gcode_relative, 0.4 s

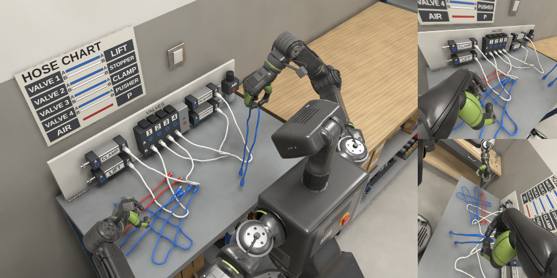R 338 -114 357, 5 -1 -100, 27 96 0, 0, tips 17 35 107, 19 51 109, 7 44 67, -10 41 60, -21 40 55. L 361 341 182, -17 -65 -74, -97 26 -1, 14, tips 17 -26 107, 17 -68 108, 7 -44 74, -10 -41 66, -21 -39 60. Base. Camera -284 616 1147, 55 -46 -70, -67 -74 -4

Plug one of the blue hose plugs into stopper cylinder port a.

T1 G91 G1 X0.1 Y86.0 Z-1.7 A-0.2 B0.0 C10.0 S0.2
T2 G91 G1 X0.1 Y0.3 Z-0.2 A0.0 B0.0 C0.0 S14.8
